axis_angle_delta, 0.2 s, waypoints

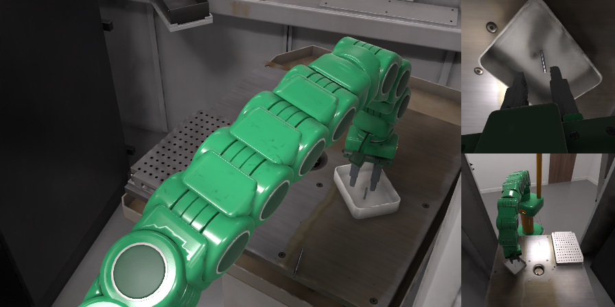R 736 392 49, 0 0 -100, 71 -71 0, 30. Camera 144 -236 882, 31 67 -67, 90 -43 -2

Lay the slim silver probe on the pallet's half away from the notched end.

position: -3.1 0.4 2.0; rotation: 0.14 0.99 -0.02 0.4
